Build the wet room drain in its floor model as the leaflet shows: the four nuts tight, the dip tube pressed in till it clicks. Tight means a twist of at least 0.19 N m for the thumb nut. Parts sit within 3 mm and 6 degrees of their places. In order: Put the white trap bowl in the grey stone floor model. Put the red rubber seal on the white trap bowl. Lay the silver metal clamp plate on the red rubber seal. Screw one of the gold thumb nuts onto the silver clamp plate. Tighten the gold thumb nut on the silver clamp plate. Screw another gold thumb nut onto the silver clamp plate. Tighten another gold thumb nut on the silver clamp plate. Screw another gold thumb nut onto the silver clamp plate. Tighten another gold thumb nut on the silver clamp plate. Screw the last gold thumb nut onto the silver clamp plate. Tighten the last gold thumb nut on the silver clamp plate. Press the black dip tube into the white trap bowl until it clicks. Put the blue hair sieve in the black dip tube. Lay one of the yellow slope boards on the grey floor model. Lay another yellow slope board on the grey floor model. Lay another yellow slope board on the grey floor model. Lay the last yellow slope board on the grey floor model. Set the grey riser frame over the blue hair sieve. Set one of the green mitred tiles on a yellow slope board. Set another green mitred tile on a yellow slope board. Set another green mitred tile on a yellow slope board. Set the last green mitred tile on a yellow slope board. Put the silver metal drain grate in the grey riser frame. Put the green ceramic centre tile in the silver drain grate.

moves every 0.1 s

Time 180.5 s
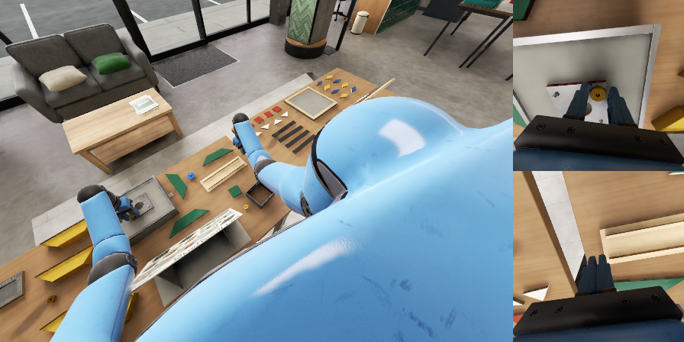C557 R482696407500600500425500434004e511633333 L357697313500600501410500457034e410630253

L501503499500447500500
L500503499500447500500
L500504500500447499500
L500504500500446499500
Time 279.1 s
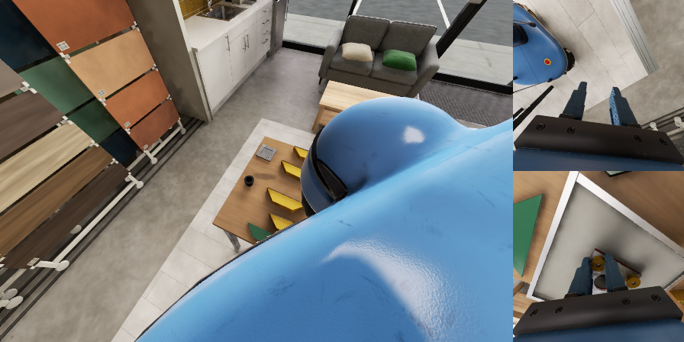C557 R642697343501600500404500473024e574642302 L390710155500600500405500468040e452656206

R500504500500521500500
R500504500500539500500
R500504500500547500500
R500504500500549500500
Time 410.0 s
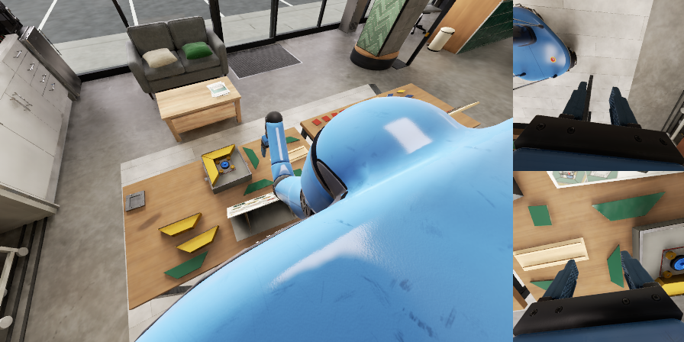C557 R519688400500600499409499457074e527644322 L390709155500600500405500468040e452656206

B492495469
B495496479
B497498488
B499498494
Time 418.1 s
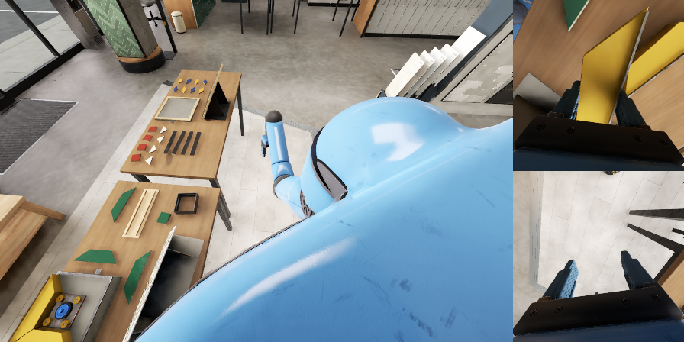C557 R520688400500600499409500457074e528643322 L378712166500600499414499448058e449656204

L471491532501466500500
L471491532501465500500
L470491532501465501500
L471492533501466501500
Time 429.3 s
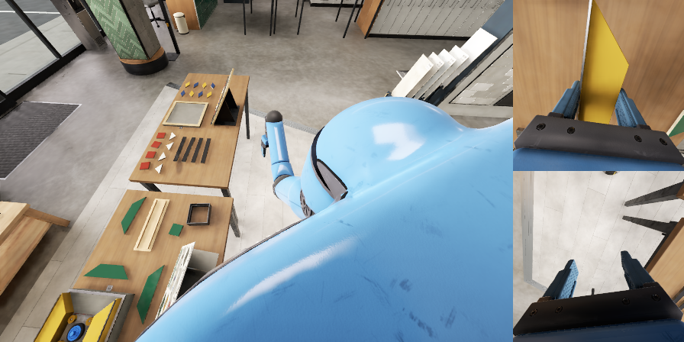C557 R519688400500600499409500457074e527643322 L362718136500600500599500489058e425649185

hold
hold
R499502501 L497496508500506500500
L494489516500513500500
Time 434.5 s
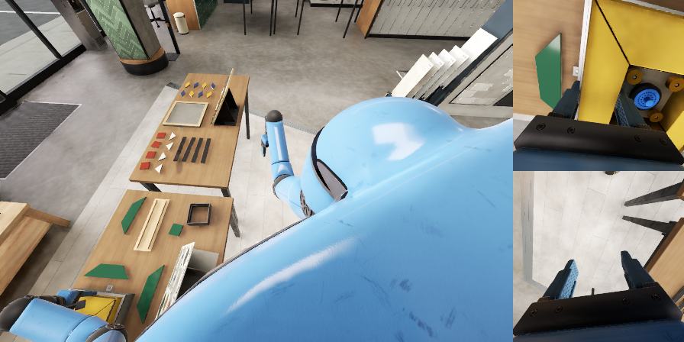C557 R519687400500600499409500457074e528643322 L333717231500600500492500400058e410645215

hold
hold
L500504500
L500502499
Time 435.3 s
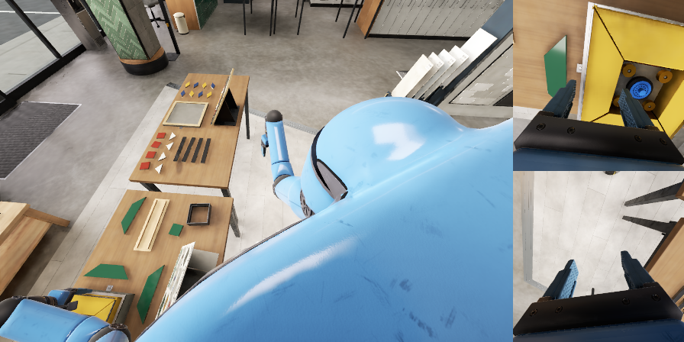C557 R519687400500600499409500457074e528643322 L333708231500600500490500401074e411646214

L512497512500505500500
L519503521500509500500
L529507531500514499504
L535508539500517499500
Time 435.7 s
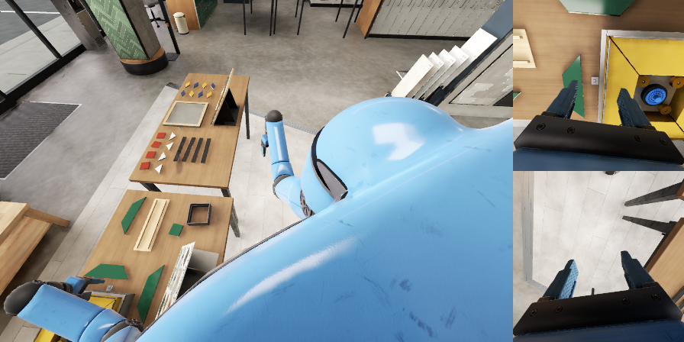C557 R520687400500600499409500457074e528643322 L342707240500600500477500403068e418649216

L539509542500518500500
L540509542501518500500
L540509542501519500500
L539510542500519500500
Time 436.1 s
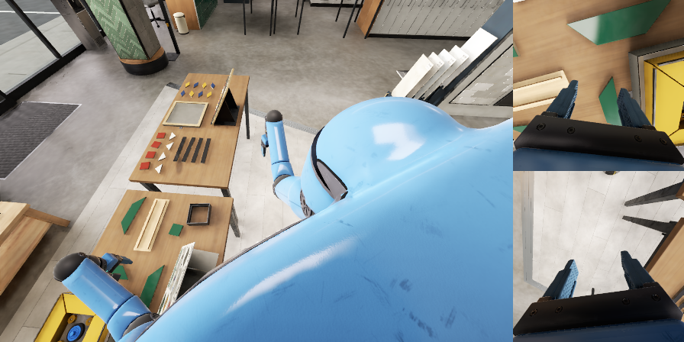C557 R519687400500600499409500457074e528643322 L361710262499600500447499415068e428652219

L539509542500518499500
L540509542501518499500
L540509543501519500500
L540509543500519500500
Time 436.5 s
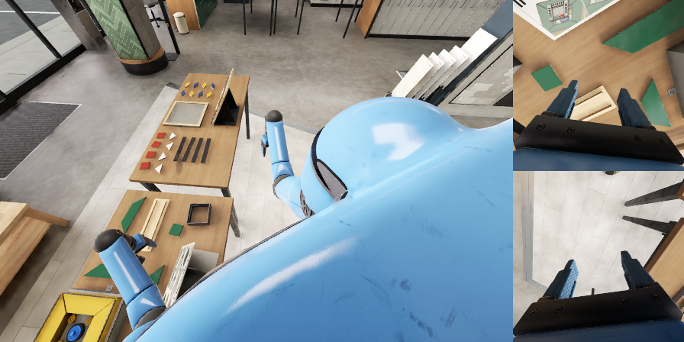C557 R520687400500600499409500457074e528643322 L377712278499600500427499431068e434652222

L540509543500518499500
L540508544501518499500
L540508543501519500500
L539508542501519500500
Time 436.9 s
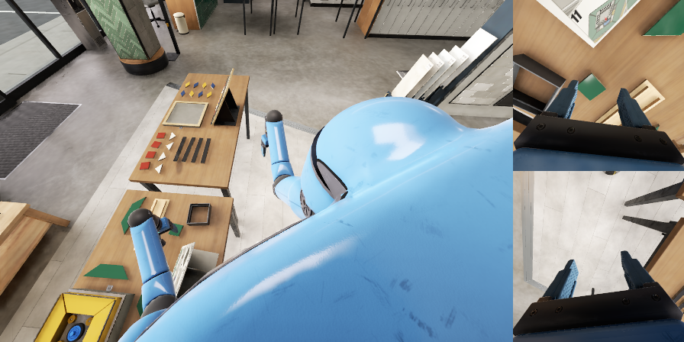C557 R519687400500600499409500457074e528643322 L397715299499600500409499458068e437651229

L539508543501519499500
L539508543500518499500
L537508540500517500500
L535508537501516500500
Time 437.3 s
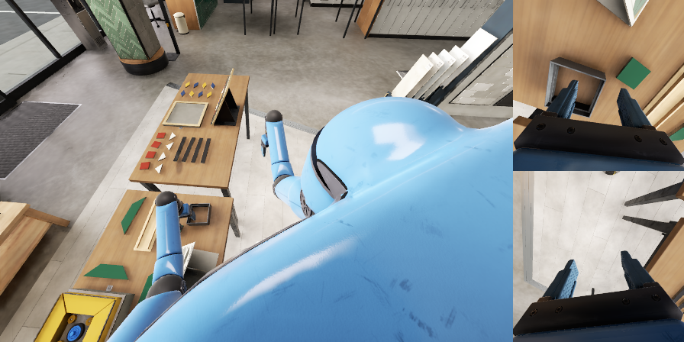C557 R519687400500600499409500457074e528643322 L414717318499600500401499484068e439647241

L529507530501514499500
L521506523500510499500
L513508514500506500500
L506509506501503500500
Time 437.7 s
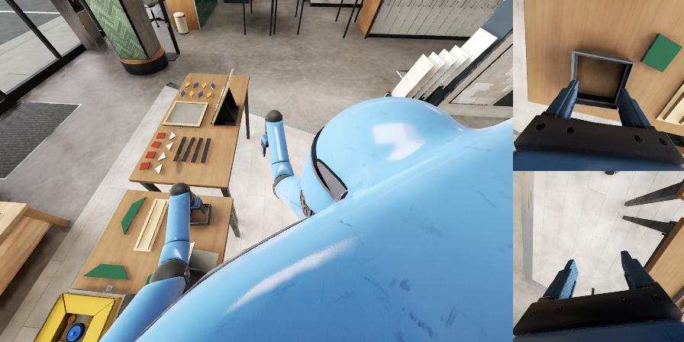C557 R519687400500600499409500457074e528643322 L422718326500600499400500498068e441643251

L502508502
hold
hold
hold
L499513500
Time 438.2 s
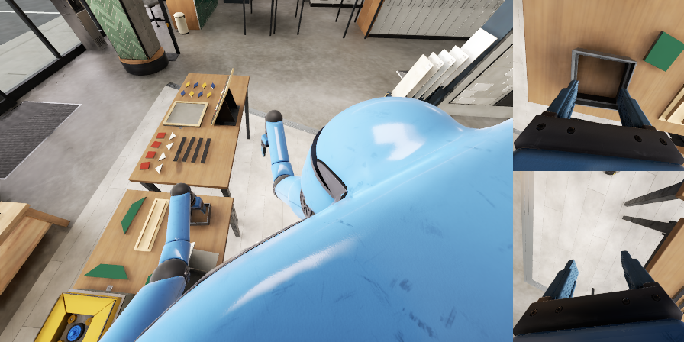C557 R519687400500600499409500457074e528643322 L423719327500600500400500498068e441643251

L498522500500499500500
L498523500
L499518500500500500520
L500511500
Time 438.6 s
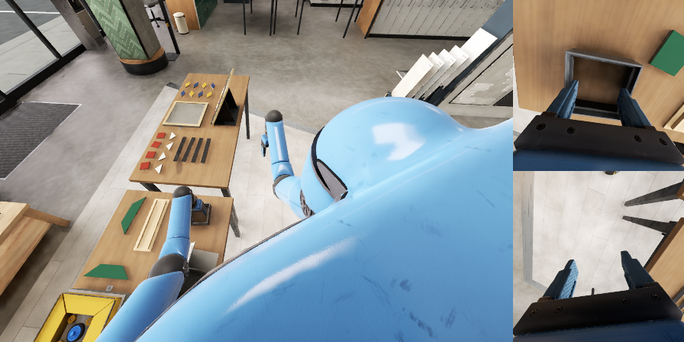C557 R519687400500600499409500457074e528643322 L422726327500600500400500497068e440640254

hold
L500503500
hold
hold
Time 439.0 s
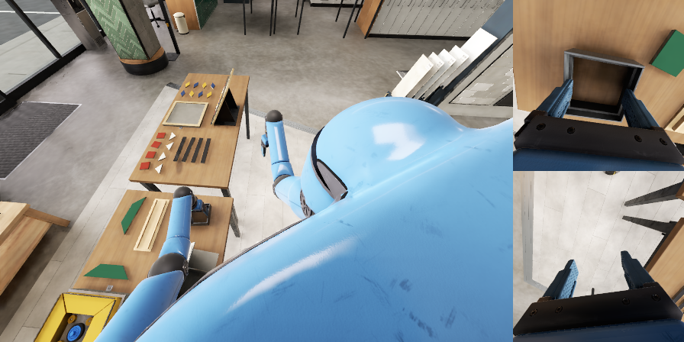C557 R519687400500600499409500457074e528643322 L422727327500600500400500498084e440640255

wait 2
L500501500
L500491500
L500481500
L500481500
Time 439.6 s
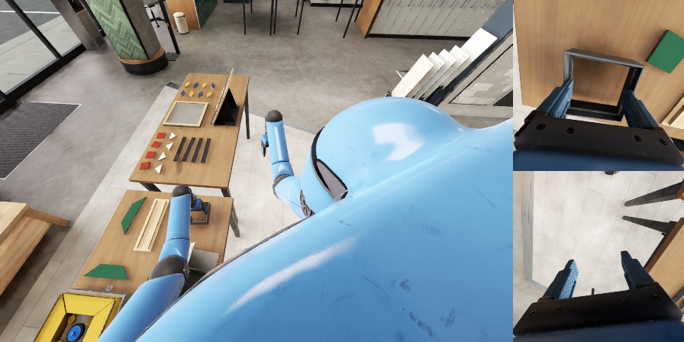C557 R520687400500600499409500457074e528643322 L422722327500600500400500498084e440642252

L500486500
L500494499
hold
L500504500
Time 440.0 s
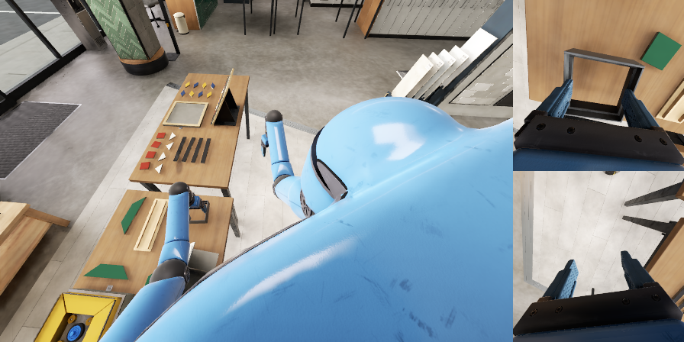C557 R519687400500600499409500457074e528643322 L422717327500600500400500498084e440643251

hold
hold
hold
L492501491500496500500
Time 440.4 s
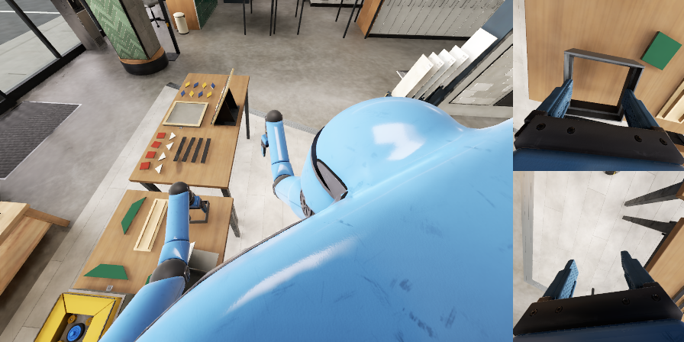C557 R519687400500600499409500457074e528643322 L422717327500600500400500497084e440643251

L483498482500493500500
L473494473500489500500
L465492467500486500500
L462491462500485500500
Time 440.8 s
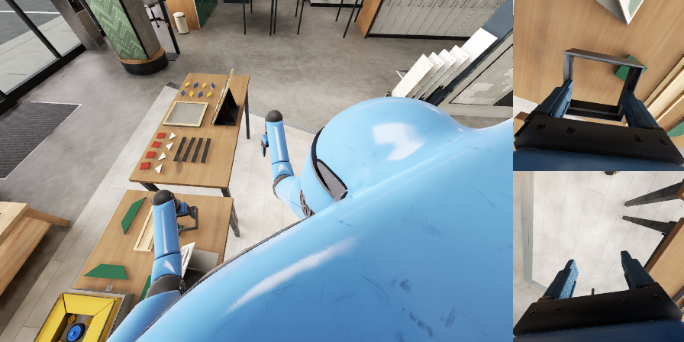C557 R519687400500600499409499457074e528643322 L409713314500600500402500479084e438647241

L461490461500484500500
L461490461499484500500
L461491461499484500500
L460490461500484501500
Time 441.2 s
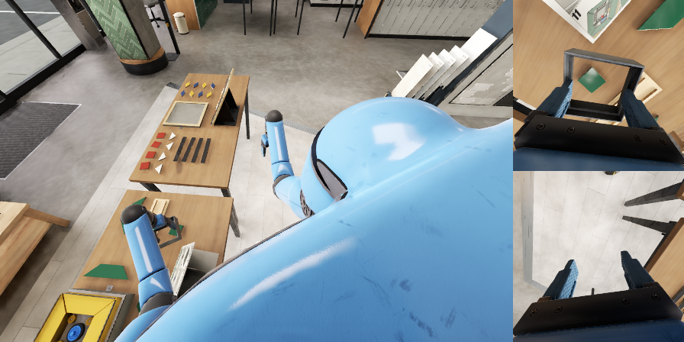C557 R519687400500600499409499457074e528643322 L391707297500600501411501455084e436651231

L459490461500484501500
L459491460499483500500
L459491461499483500500
L460490461499484500500
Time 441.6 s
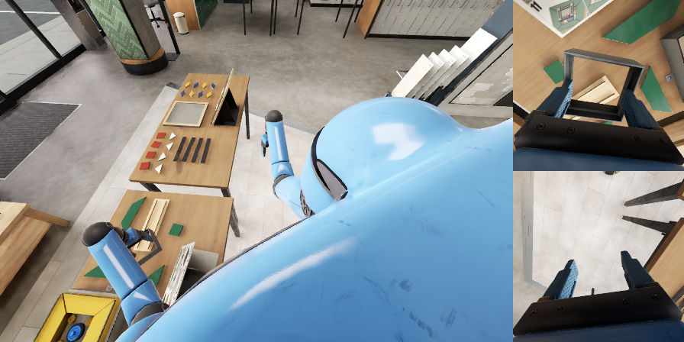C557 R520687400500600499409500457074e528643322 L373701279500600500425500434084e432651225

L460491461499484500500
L461493459500484501500
L463495456500484501500
L465498454499484500500
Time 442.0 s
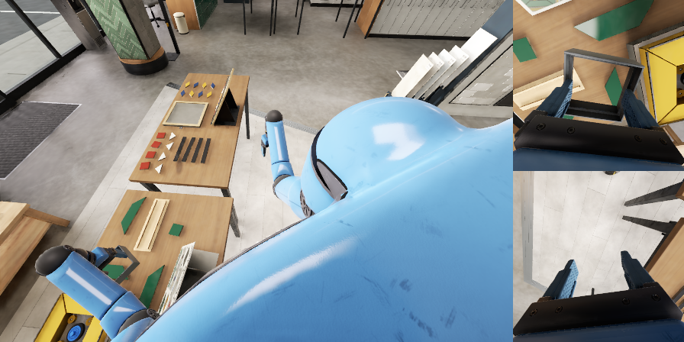C557 R519687400500600499409499457074e528643322 L356696260500600501443500418084e426651221

L467501453499485500500
L470503451500485500500
L473505449500485501500
L476507449499485501500
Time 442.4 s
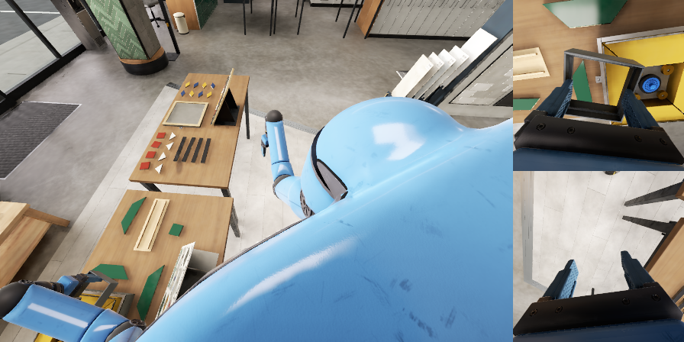C557 R520687400500600499409500457074e528643322 L344697238500600501464501407084e420649216

L477508449499486500500
L478508450499486500500
L480508454499487500500
L483508462500490501500
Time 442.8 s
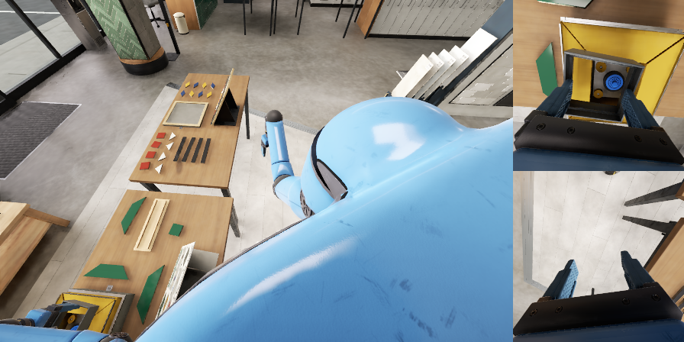C557 R520687400500600499409500457074e528643322 L334699217500600500484500401084e414647210

L486507470500492501500
L491508481499495500500
L496510490499497500500
hold
